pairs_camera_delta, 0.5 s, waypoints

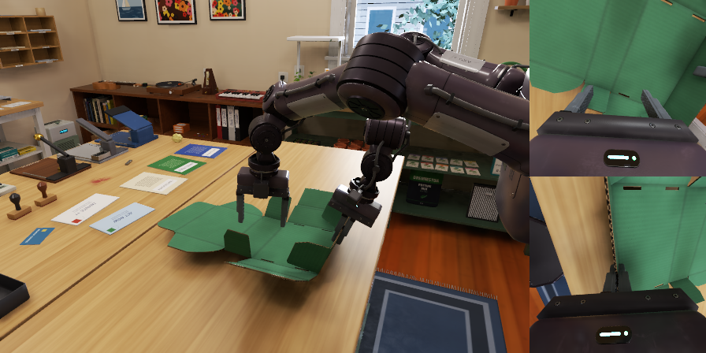R 180 150 903, -34 85 39, -85 -46 26, 3. L -6 99 862, -3 90 43, 99 9 -11, 88. Base. Camera 1416, -1 -92 -40

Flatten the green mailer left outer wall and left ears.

R: position x=+0 y=-4 z=+1 rotation rx=-1.6 ry=+0.2 rz=+0.9 grip=-2 | L: position x=-2 y=+11 z=-17 rotation rx=-1.4 ry=+11.5 rz=+3.0 grip=+18 | base forward=+0 left=+0 turn_left=+0.0
